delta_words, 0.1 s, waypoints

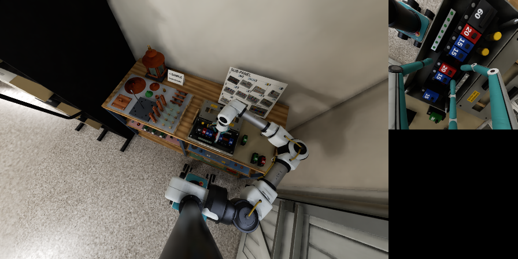R 174 904 328, 1 100 0, 36 -1 93, 68, tips 0 -66 198, 25 14 199, -24 13 200. Base. Camera 988, 0 93 37, 100 0 0

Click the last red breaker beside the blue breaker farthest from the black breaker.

R down 1 tipaway 0 close 17t500509502i492496501m506498500 B500500500
